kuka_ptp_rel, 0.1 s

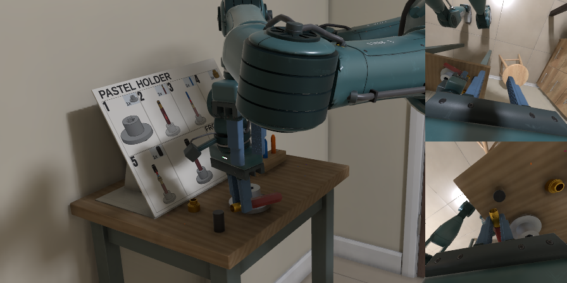R joints 81 -9 -99 66 -92 84 14, 426 108 48, -6 -6 -100, 88 -48 -3, 16. L joints 99 66 -88 128 -81 96 -128, 346 249 211, 0 0 -100, 19 98 0, 48. Torso joints 386. Base. Camera 29 966 484, 44 -84 -31, -89 -45 -6

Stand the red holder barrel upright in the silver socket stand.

R: PTP_REL {A1 0.36, A2 1.90, A3 0.76, A4 2.93, A5 -0.51, A6 -1.43, A7 0.51}
R: GRIP(9.0)
